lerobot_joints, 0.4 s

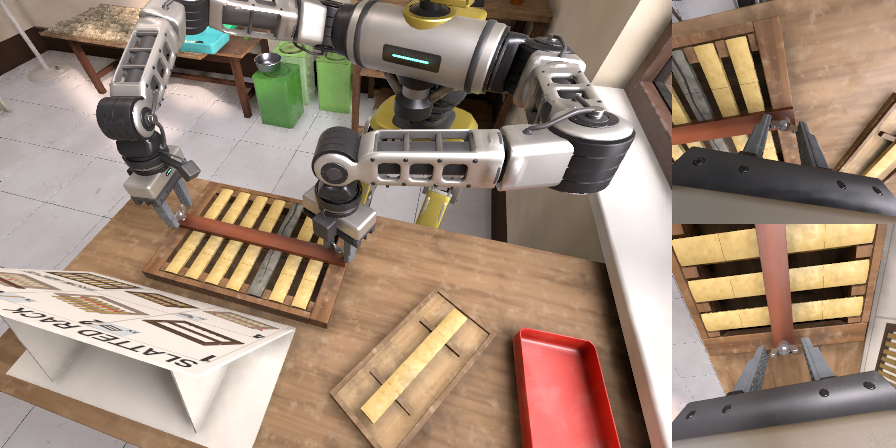R joints -67 139 54 77 -68 75 -83, 530 -294 63, 1 0 -100, 94 34 1, 48. L joints 99 18 -98 88 -81 84 59, 456 30 64, 0 -1 -100, 17 98 -1, 37. Torso joints 281. Base. Camera 754 202 553, -54 -32 -77, -49 87 -2
{"right_j1.pos": -66.7, "right_j2.pos": 139.0, "right_j3.pos": 54.0, "right_j4.pos": 76.8, "right_j5.pos": -68.2, "right_j6.pos": 75.2, "right_j7.pos": -82.6, "right_grip.pos": 43, "left_j1.pos": 98.9, "left_j2.pos": 17.5, "left_j3.pos": -98.4, "left_j4.pos": 88.0, "left_j5.pos": -81.2, "left_j6.pos": 84.3, "left_j7.pos": 59.3, "left_grip.pos": 33, "t1.pos": 280.8, "forward.pos": 0.0, "left.pos": 0.0, "turn_left.pos": 0.0}

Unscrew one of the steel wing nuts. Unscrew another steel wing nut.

{"right_j1.pos": -66.6, "right_j2.pos": 139.0, "right_j3.pos": 53.8, "right_j4.pos": 76.8, "right_j5.pos": -68.0, "right_j6.pos": 75.0, "right_j7.pos": -81.1, "right_grip.pos": 44, "left_j1.pos": 98.8, "left_j2.pos": 17.5, "left_j3.pos": -98.3, "left_j4.pos": 87.9, "left_j5.pos": -81.3, "left_j6.pos": 84.4, "left_j7.pos": 57.9, "left_grip.pos": 44, "t1.pos": 280.8, "forward.pos": 0.0, "left.pos": 0.0, "turn_left.pos": 0.0}
